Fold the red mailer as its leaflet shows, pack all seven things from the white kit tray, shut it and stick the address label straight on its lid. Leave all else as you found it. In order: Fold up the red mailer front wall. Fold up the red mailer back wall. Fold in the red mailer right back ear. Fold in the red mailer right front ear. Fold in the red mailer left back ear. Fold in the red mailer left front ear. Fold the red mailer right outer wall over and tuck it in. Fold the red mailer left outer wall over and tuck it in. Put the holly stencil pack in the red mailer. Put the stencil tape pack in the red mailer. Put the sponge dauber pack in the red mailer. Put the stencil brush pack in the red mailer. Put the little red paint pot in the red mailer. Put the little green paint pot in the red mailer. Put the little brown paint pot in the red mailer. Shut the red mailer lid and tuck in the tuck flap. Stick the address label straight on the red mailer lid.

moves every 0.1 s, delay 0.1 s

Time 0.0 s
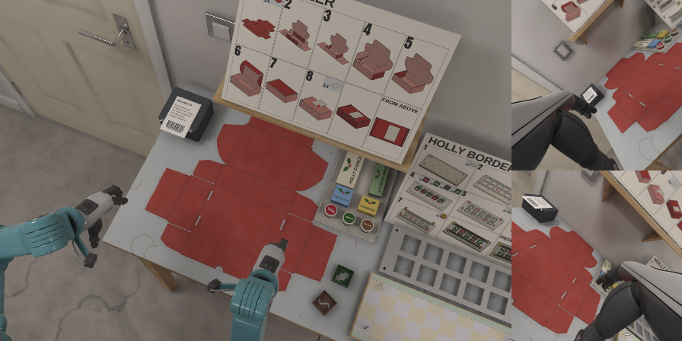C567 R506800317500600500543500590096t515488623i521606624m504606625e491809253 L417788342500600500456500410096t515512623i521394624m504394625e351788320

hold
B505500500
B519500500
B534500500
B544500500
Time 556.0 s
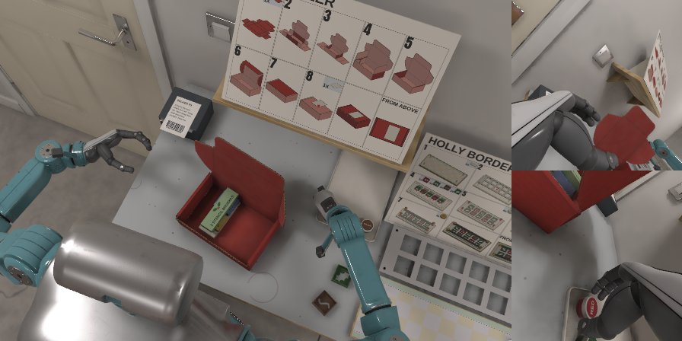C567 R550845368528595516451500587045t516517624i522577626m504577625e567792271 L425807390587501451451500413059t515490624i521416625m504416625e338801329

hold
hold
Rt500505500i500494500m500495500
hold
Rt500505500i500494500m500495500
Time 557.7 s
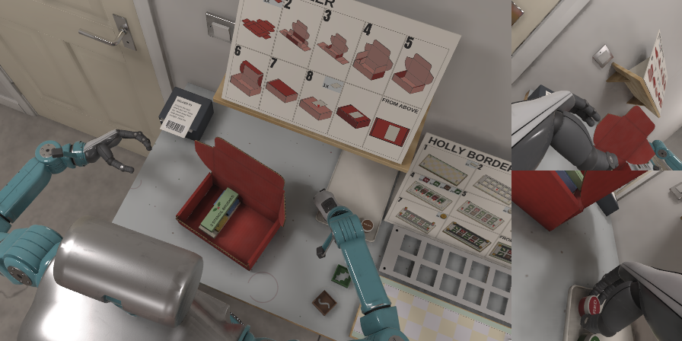C567 R551846368528595516451500587027t515524624i522566626m504566625e567792271 L425807390587501451451500413059t515490624i521416625m504416625e338801329

R500491499t502513497
R498480495500499500500t502514497i499490497
R496471489500497500500
R490470477500494500500m500496499
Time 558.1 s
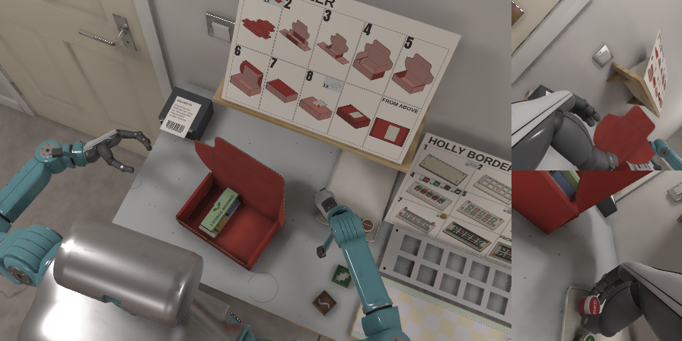C567 R550842367528595516450500587027t514524624i522566626m504566625e568791270 L425807390587501451451500413059t515490624i521416625m504416625e338801329

R485476465500492500500t502515497i499489497
R481483457499491500500t502517496i499488496m500496498e512476467
R478486455499490500500
R475489454500489500500
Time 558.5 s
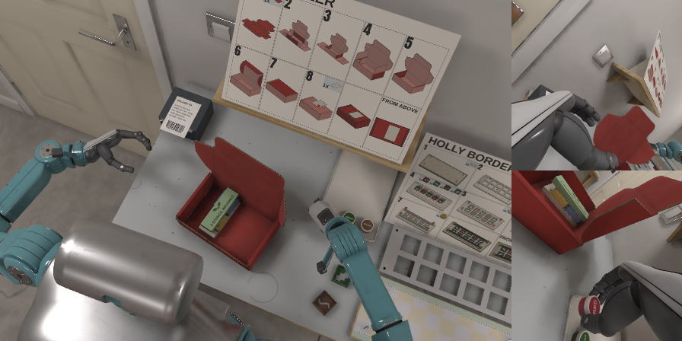C567 R545832354527594519442500581027t515524624i522566626m504565625e573783260 L425807390587501451451500413059t515490624i521416625m504416625e338801329

R472492456500489501500
R473494464499489501500
R474497475499489501500
R471499491499490500500
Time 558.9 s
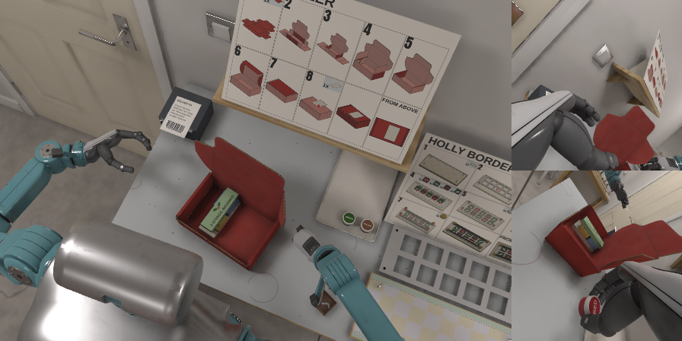C567 R534828337524594523430500571027t515524624i521566625m504565624e575773247 L425807390587501451451500413059t515490624i521416625m504416625e338801329

R466500504500492500500
R458500514500493501500
R452500519499493501500
R452500521500494500500
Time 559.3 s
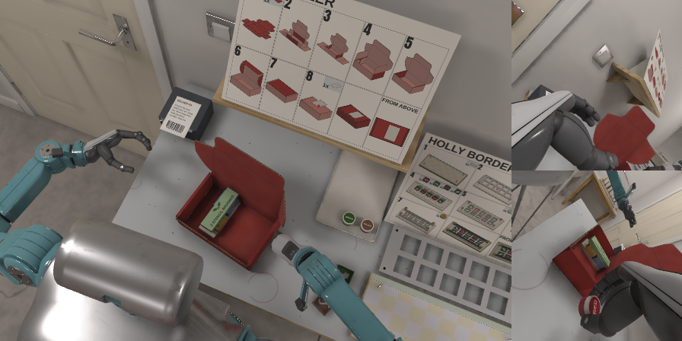C567 R519828337520594526421500562027t515524624i521566625m504565624e573781254 L425807390587501451451500413059t515490624i521416625m504416625e338801329

R457500523500495500500
R462504531
R468508540
R477513539
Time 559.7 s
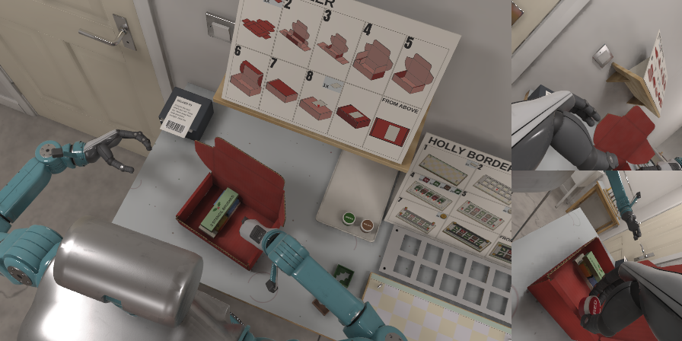C567 R501828347518595526417500556027t515524624i521566625m504565624e564795275 L425807390587501451451500413059t515490624i521416625m504416625e338801329

R486518530
R496530517
R503539507
R504533501
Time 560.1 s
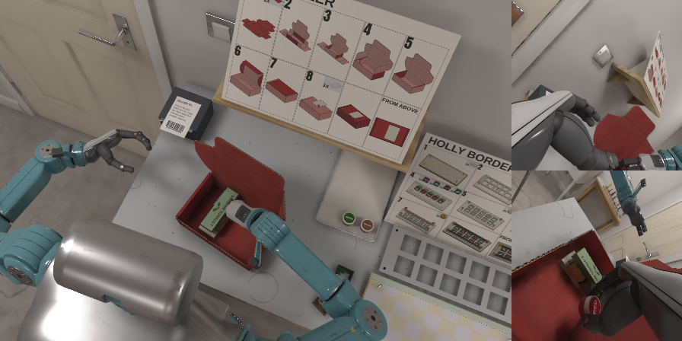C567 R494836360518595526417500556027t515524624i521566625m504565624e556801286 L425807390587501451451500413059t515490624i521416625m504416625e338801329

R503521499
R501511499
R501507500
hold
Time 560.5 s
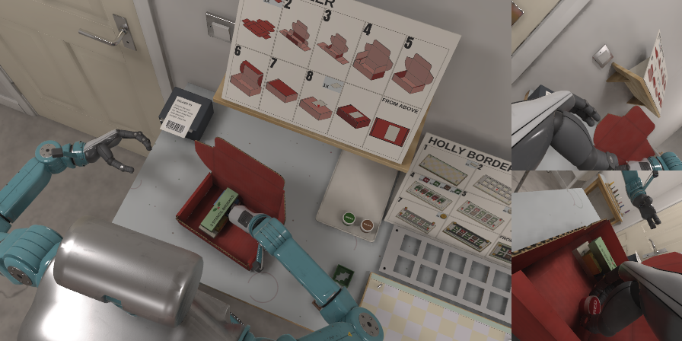C567 R495847360518595527417500556027t515524624i521566625m504565624e555804282 L425807390587501451451500413059t515490624i521416625m504416625e338801329

hold
hold
Rt501509499i500494499m500498500
Rt501500500i500499500m500499500
Rt500499500i500501500m500501500
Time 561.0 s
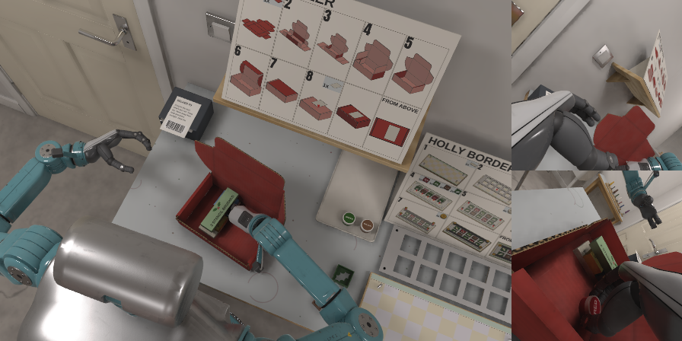C567 R495847361518595527417500556028t514523625i522566626m504565625e554804282 L425807390587501451451500413059t515490624i521416625m504416625e338801329

Rt500499500i500502500m500502500
Rt500498500i500502500m500503500
Rt500497500i500503500m500503500
Rt501494500i500508500m500508500
Rt501496500
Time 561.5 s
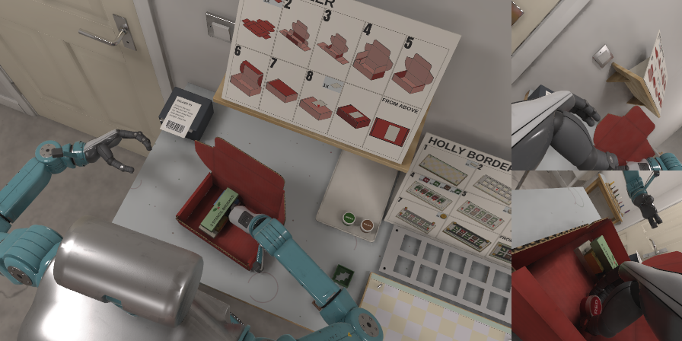C567 R495848360518595527417500556033t514521625i522569626m504568625e554804282 L425807390587501451451500413059t515490624i521416625m504416625e338801329

Rt501498500i499505500
Rm500503501
hold
Rm501501500
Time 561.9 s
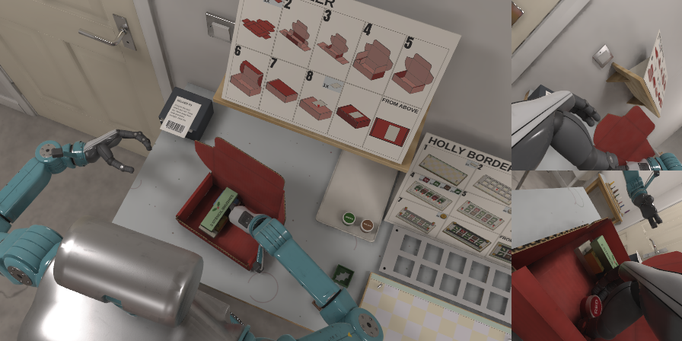C567 R495847360518595527417500556044t515517625i521576626m504576625e554804282 L425807390587501451451500413059t515490624i521416625m504416625e338801329

R500489500
R500470500
R500459493
R500461481
